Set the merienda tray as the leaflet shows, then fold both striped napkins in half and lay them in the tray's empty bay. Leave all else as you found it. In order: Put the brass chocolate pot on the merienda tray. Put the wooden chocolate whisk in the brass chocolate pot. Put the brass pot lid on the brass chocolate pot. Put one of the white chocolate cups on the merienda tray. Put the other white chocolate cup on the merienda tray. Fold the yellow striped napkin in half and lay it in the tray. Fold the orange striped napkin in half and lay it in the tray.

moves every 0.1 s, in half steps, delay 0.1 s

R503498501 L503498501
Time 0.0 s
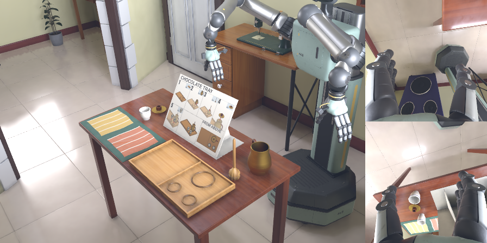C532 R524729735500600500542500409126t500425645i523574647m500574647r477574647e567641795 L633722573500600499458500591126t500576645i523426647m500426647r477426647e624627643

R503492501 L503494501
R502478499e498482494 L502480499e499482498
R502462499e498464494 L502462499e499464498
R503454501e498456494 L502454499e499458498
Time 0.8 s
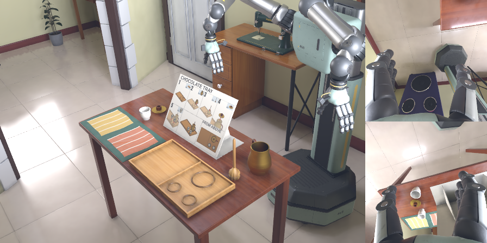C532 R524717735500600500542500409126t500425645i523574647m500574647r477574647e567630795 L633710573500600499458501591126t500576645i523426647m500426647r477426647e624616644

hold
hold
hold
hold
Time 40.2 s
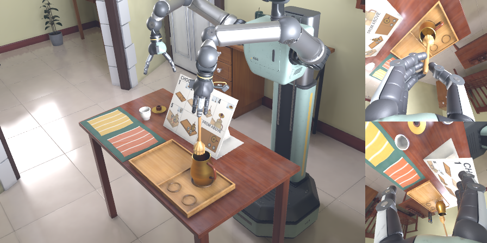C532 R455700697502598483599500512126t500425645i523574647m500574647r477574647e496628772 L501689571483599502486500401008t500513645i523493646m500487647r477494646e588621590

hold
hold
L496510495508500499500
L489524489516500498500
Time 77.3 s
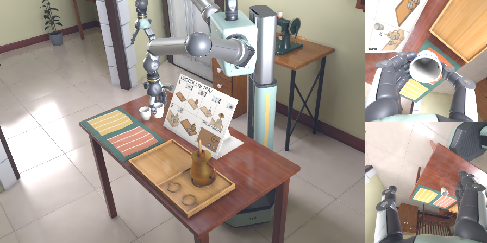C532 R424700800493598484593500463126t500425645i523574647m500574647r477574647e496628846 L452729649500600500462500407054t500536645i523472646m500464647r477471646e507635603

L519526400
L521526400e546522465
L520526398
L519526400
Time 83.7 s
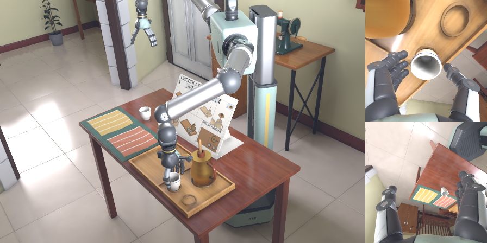C532 R424700799493598484593500463126t500425645i523574647m500574647r477574647e496628846 L466759559501600502462502408076t500547645i523454646m500453647r477454647e533665583

L481440572500504504500
L477460589501506504500t500502500i500498500m500499500
L474478598503506501500
L475490600503506501500r500499500e479490506
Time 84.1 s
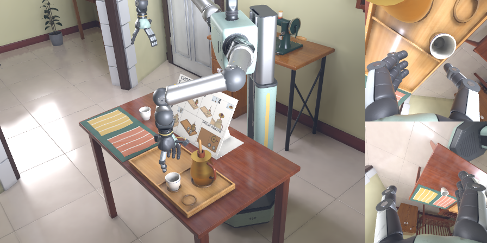C532 R424700800493598484593500463126t500425645i523574647m500574647r477574647e496628846 L463747573498600501459500409077t500548645i523454646m500453647r477454647e536662582

L473494603503506503500e473488508
L475496600503504503500t500501500i500499500m500499500r500499500e471488509
L475498602503504503500r500499500e464490512
L473500603501504504500t500501500i500499500m500499500r500499500e458490514
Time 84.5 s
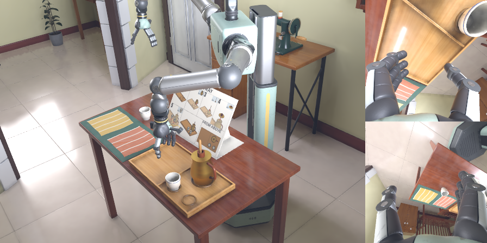C532 R424700800493598484593500463126t500425645i523574647m500574647r477574647e496628846 L457746595496600502456500410078t500549645i523453646m500453647r477453647e532660583

L473498603501506504500m500499500r500499500e452488519
L475498600503506503500t500501500i500499500m500499500r500499500
L475498600503504503500r500499500
L474500598503504503500t500501500i500499500m500499500r500498500
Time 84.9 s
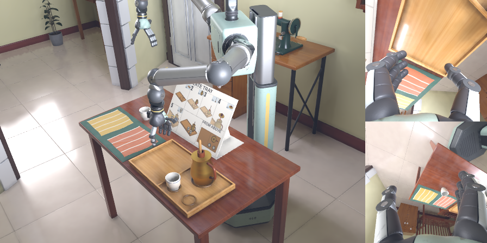C532 R424700800493598484593500463126t500425645i523574647m500574647r477574647e496628846 L451746618494600503452500412080t500550645i523452646m500452647r477452647e522658587

L475500600503506503500t500501500r500499500
L475500602501506504500t500502500i500499500m500499500r500499500e437488537
L476498597501504504500i500499500m500499500e439488541
L474498598503504503500m500498500r500499500e438492546
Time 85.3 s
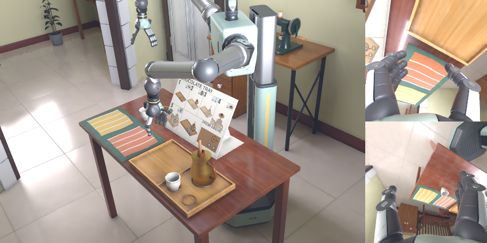C532 R424700800493598484593500463126t500425645i523574647m500574647r477574647e496628846 L446746640492600505449500414081t500550645i523451646m500451647r477451647e509656594

L475502600503504503500i500499500m500499500
L475504600501506504500t500501500i500498500m500499500r500498500
L475506596501506504500
L474508598503504503500t500501500m500499500
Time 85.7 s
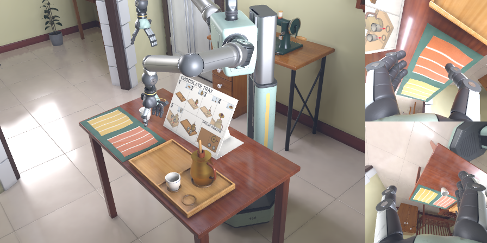C532 R424700800493598484593500463126t500425645i523574647m500574647r477574647e496628846 L440747662490599506446500416084t500551645i523450647m500450647r477450647e495655605

L476510597503504503500e443502569
L476514597501506504500t500501500m500499500e445508573
L476514597501506504500m500499500e448514576
L475518596501504504500t500501500i500499500r500499500e454514576
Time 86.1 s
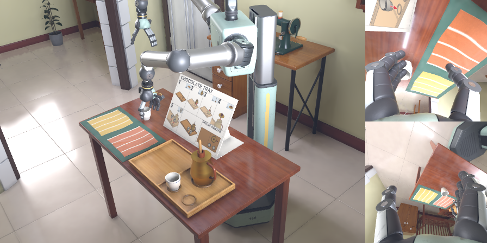C532 R424700800493598484593500463126t500425645i523574647m500574647r477574647e496628846 L434750685489599508443500418085t500552645i523449647m500450647r477449647e483656620

L476518593501504504500t500501500m500499500
L480518585503504503500
L485514566503504503500
L490508540
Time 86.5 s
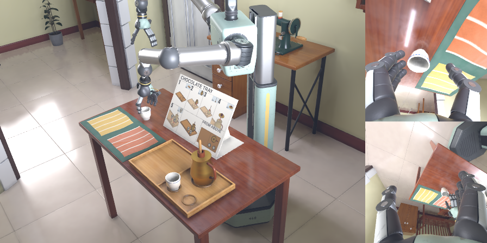C532 R424700800493598484593500463126t500425645i523574647m500574647r477574647e496628846 L430754703488599509441500420086t500553645i523449647m500449647r477449647e474659637

L496504519
hold
L501498497501500502500
hold
